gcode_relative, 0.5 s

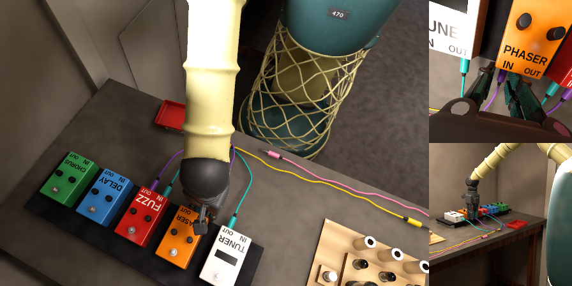R 858 -143 923, 0 0 -100, -5 -100 0, 28. Camera 1002 -72 1575, -42 -17 -89, -39 92 1

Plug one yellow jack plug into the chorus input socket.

G91 G1 X-1.2 Y-0.9 Z2.6 A0.0 B0.0 C0.0 S28.2
